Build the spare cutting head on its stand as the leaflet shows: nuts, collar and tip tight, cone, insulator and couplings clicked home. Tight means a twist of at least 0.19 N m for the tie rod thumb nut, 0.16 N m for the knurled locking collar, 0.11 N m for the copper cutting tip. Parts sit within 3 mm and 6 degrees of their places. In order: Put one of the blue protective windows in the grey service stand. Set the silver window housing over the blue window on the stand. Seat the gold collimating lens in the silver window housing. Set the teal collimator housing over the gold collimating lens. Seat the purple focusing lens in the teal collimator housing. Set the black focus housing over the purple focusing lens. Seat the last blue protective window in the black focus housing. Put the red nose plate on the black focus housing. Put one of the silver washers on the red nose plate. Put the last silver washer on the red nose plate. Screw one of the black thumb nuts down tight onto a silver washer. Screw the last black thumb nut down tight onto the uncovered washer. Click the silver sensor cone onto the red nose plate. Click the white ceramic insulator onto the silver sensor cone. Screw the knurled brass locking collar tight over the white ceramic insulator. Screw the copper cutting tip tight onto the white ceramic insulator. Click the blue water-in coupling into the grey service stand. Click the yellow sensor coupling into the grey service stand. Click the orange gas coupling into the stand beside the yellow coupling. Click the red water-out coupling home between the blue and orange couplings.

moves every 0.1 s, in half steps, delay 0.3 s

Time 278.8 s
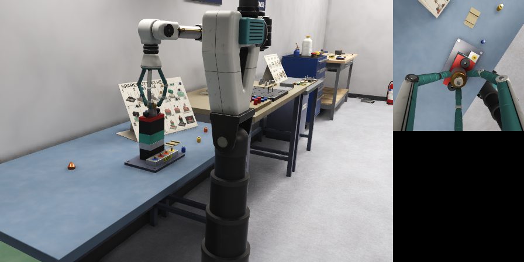C517 R456577594500600500589500455041t500474700i523514700m476514700e534507642

Rt500509497i490493496m511494496
Rt500517494i479487492m521489492
Rt500524492i472483488m529484488
hold
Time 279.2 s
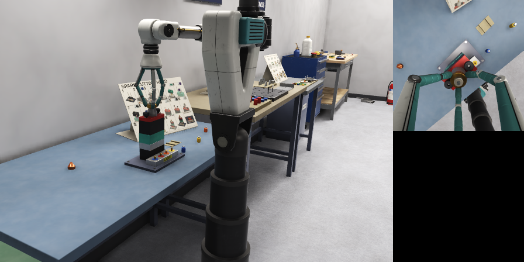C517 R456577594500600500597500477034t500477700i520512700m479512700e534507642

R501496497500524500500t500522493
R501496497501564502500
R501496497501602502500e510496502
R501496497501624502500
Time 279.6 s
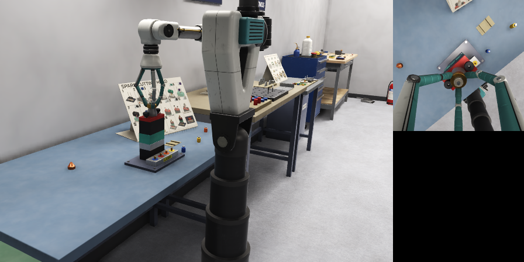C517 R456577594500600500597500477031t500479698i519511699m481511699e534507642

R501496497500634500500
R501496497500638500500
R500496496500638500500
R500496496500638500500e502498499
